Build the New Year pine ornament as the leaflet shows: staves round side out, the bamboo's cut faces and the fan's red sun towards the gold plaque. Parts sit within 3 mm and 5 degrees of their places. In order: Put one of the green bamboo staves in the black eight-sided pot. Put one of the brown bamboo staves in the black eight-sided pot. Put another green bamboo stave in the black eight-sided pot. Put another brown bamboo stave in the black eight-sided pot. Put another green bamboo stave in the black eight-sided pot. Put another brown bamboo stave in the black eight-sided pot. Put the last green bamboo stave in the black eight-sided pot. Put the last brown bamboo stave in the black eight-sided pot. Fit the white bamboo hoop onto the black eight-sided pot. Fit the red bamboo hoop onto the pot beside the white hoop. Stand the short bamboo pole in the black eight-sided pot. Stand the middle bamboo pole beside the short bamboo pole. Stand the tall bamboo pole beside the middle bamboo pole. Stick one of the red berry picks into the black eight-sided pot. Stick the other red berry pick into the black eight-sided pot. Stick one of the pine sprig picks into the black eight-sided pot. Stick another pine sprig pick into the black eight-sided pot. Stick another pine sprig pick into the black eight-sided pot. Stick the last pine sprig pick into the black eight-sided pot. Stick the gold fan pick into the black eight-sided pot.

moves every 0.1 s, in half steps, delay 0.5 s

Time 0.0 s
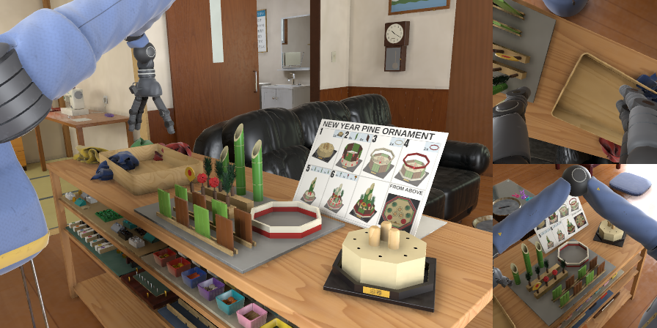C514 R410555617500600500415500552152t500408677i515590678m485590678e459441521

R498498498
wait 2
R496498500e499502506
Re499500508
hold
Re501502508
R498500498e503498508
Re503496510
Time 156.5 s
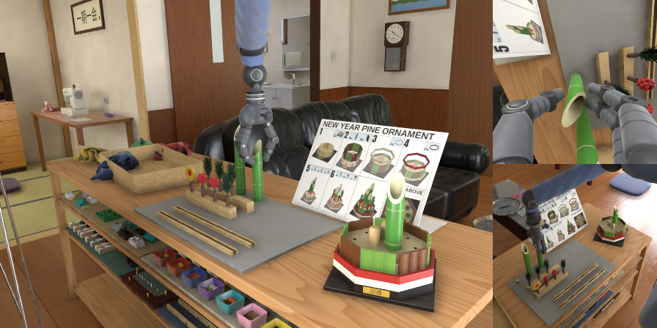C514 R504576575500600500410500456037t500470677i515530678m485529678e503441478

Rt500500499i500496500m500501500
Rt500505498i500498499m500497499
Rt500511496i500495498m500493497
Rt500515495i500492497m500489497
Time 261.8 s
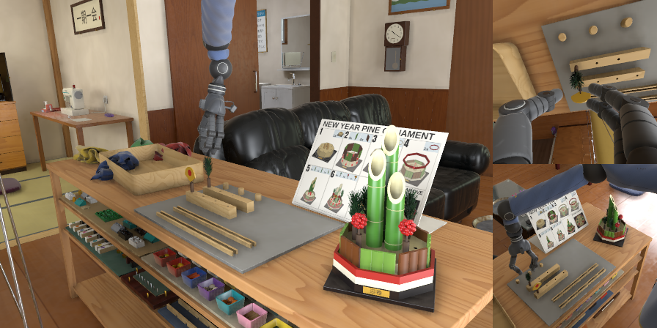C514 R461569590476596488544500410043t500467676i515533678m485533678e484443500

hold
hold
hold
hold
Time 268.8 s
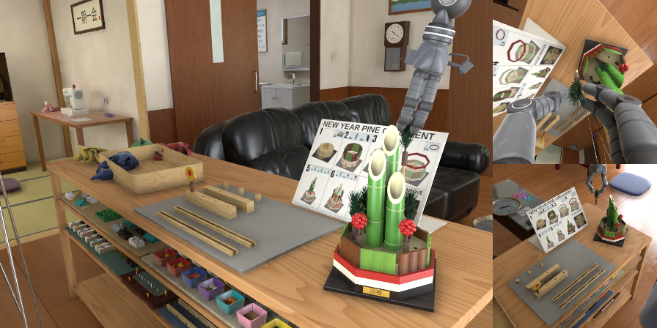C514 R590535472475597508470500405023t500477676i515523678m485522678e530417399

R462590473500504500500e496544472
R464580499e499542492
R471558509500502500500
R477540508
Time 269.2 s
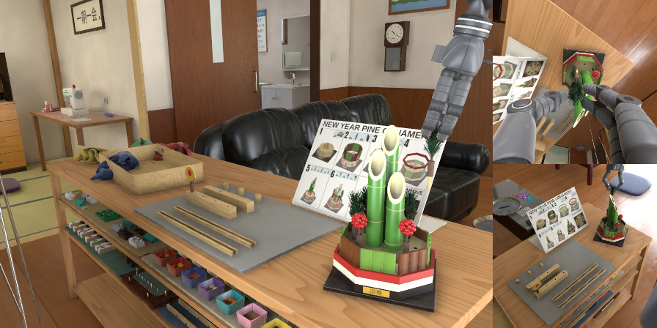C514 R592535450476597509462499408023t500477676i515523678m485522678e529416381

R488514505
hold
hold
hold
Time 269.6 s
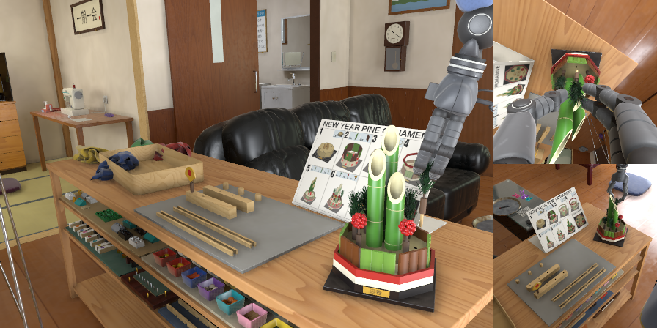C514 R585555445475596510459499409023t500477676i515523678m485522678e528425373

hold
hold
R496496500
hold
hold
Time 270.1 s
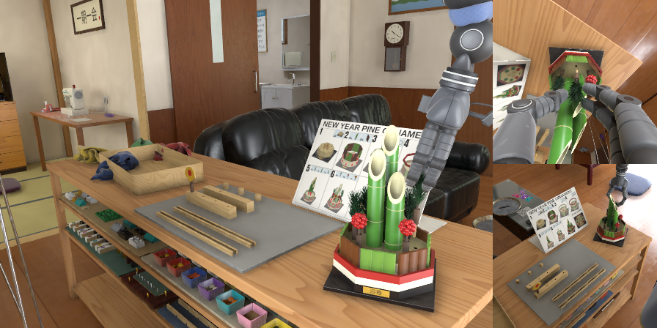C514 R584557445475596510459499409023t500477676i515523678m485522678e528426372

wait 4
R500500500500500498500
R502506498
R504508498
R504508498502500498500
R502508498
R500510496
R496510500
R492508503
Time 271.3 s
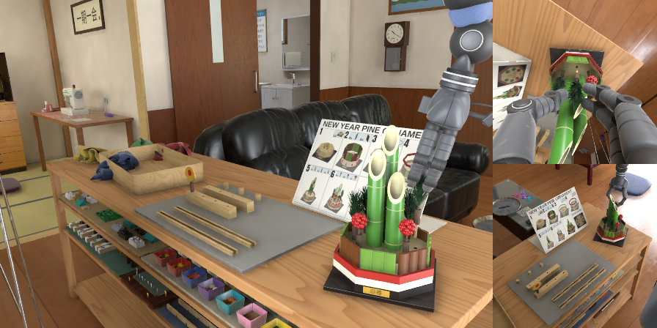C514 R584558445476597510459499409023t500477676i515523678m485522678e528427373

R490508503
R492510501
R492510501
R494510501
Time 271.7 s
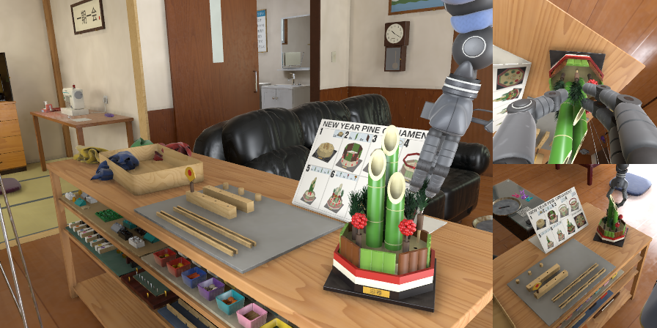C514 R586561445476597511459500409023t500477676i515523678m485522678e528428373

hold
hold
Rt500508497m500495499
R496496500
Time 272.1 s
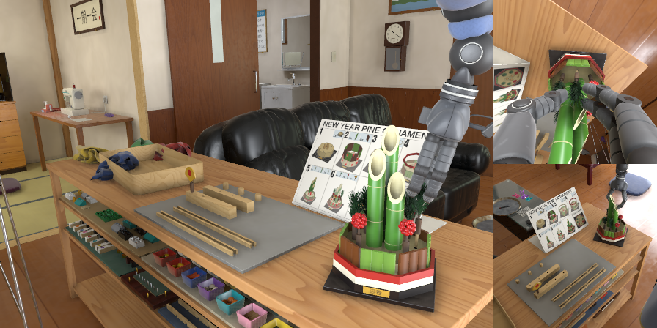C514 R585564445477597511459500409023t500477676i515523678m485522678e528430373

R496498500
R496504500
R498510500
R498516500
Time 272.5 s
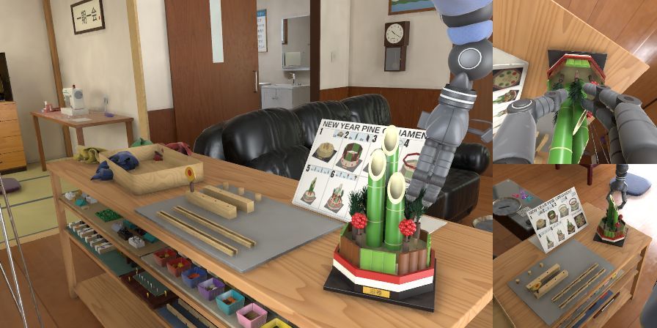C514 R584565445477597511459500409023t500477676i515523678m485522678e528430373

R496518500
R496520500
R496516500
R496508500
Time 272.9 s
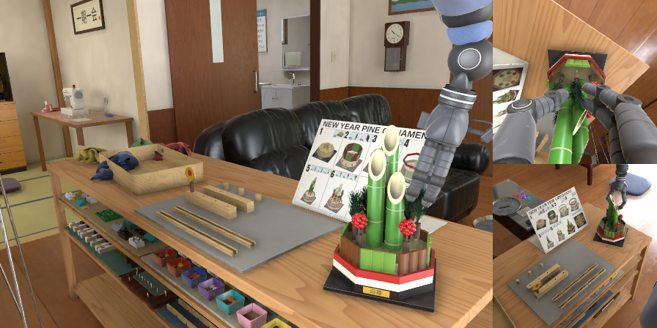C514 R584566445477597511459500409023t500477676i515523678m485522678e528431374

Rt500506498i500495499m500495499
Rt500502500i500498500m500498500
Rt500499500i500501500m500501500
Rt500498500i500502500m500502500
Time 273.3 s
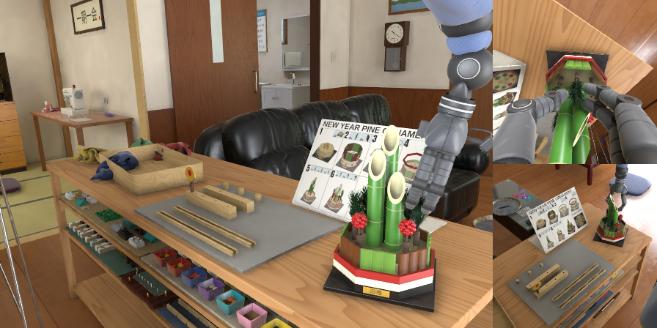C514 R584571445476597511459500409023t500477676i515523678m485522678e528434376

Rt500497500i500504500m500504500
Rt500496500i500505500m500505500
Rt500494500i500505500m500506500
Ri500503500m500504500
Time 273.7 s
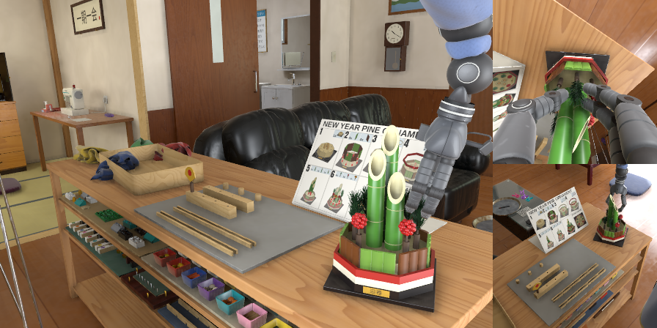C514 R584571445477597511459500409023t500477676i515523678m485522678e528434376

hold
Rt500498500
hold
Rt500498501
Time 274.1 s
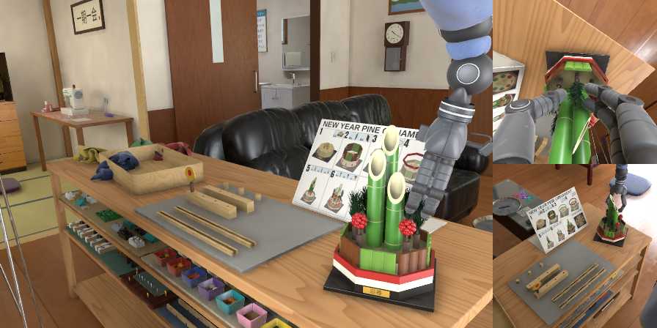C514 R584572445477597511459500409032t500473676i515528678m485527678e528434375

hold
Rt500498501
hold
Rt500498500
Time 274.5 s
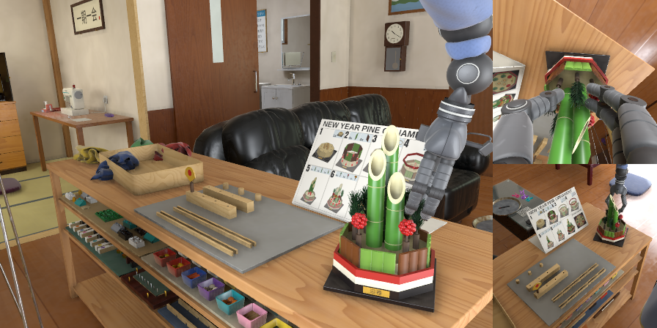C514 R584572445477597511458500409037t500470676i515530678m485530678e528434375

hold
hold
R496494500
R496474500t500497501
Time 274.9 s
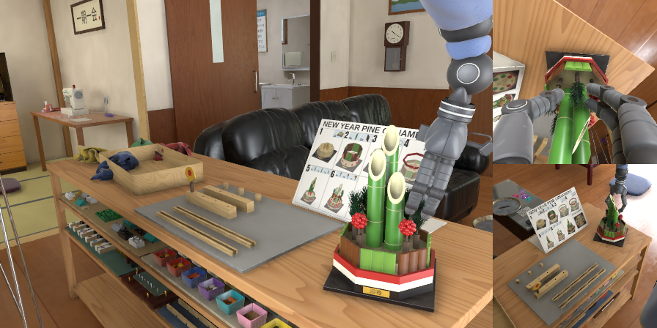C514 R584571445477597511458500409038t500469677i515530678m485530678e528434375

R498446500
R506416495
R513398491t500499500
R523382488t500501499e500448500
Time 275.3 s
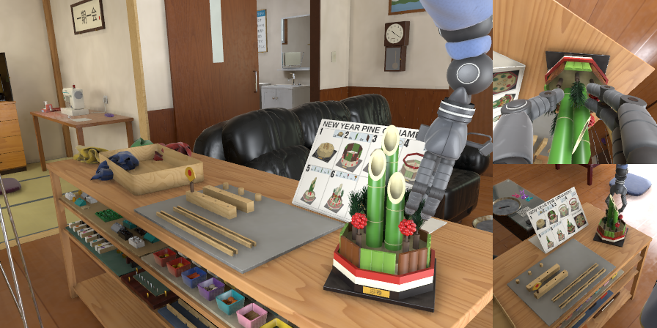C514 R584572445477597511458500409038t500469676i515530678m485530678e528434375

R529374485t500502499e501446506
R529370487e501448510
R516374495t500504500i500496500m500495500e499448506
R479390518498504500500t500505500i500495500
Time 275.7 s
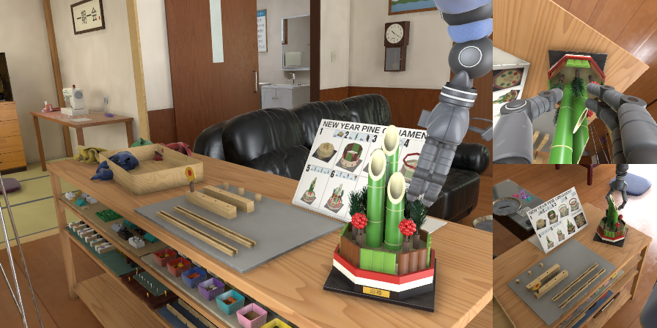C514 R586559445477597511458501409041t500466677i515530678m485530678e528426371

R439416539498506500500m500495500
R409456558498506500500t500505500i500495500m500496500e495472484
R393494568498506500500t500501500i500499500m500498500e497486490
R388516574498508500500t500508498i500494498m500493498e499504492
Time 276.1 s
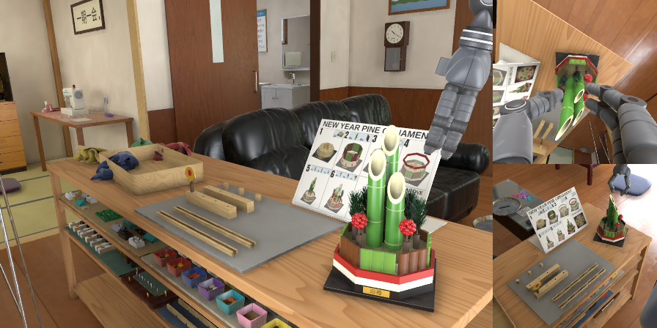C514 R592533442477597512458501409039t500468676i515530678m485530678e527414368

R386526572500508500500t500502499i500498499m500498499e499516492
R388524574500508502500t500508497i500494498m500494498
R388522576500508502500t500499501i500501501m500500501
R391522580502508500500t500504499i500497499m500497499
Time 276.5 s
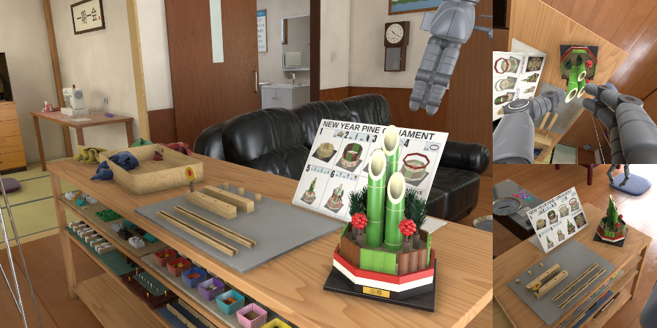C514 R579520451479597512455501411028t500474676i515524678m485524678e525407363

R393522580502508500500t500496502i500503501m500503501e508516527
R393524582500508500500i500502501m500503501e511514539
R395524585500508500500e512514549
R397524585500508500500e511518559
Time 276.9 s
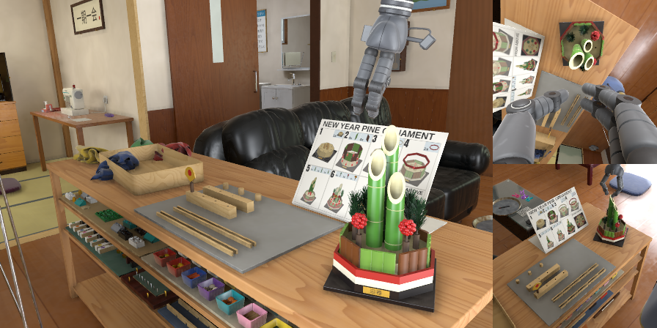C514 R556525466480597511450500414018t500479674i515520676m485520677e526410364

R401522587500508500500e512520563
R401522587500508500500e510518571
R401522589502508500500e507522576
R401522589502508500500e503524582
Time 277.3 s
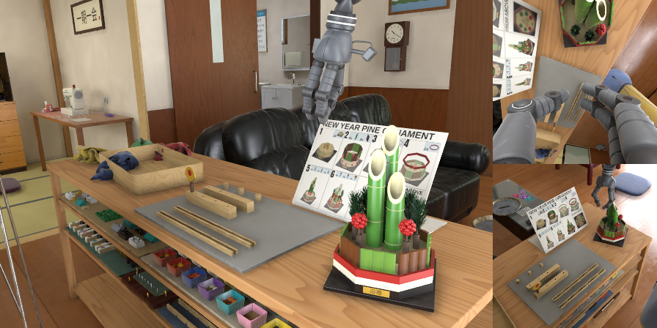C514 R534530483482598512445500417022t500477676i515522677m485521678e528412374

R401524589500508500500e502528588
R406520591500508498500e498524595
R406520595500506498500e495524601
R406524595500506500500e489526603
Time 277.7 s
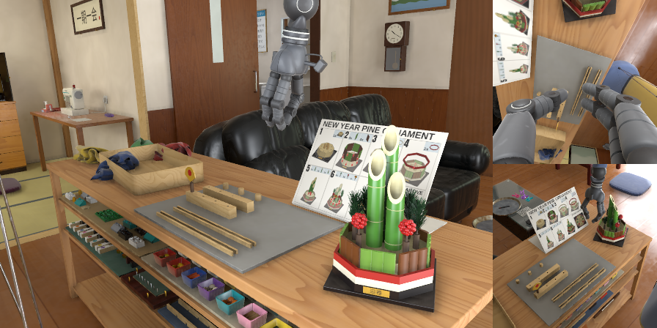C514 R514535501483598512440500420023t500476676i515522678m485522678e530415391

R410522596502508500500
R416520596502508498500e480540594
R418522594500508498500
R418522597500508498500
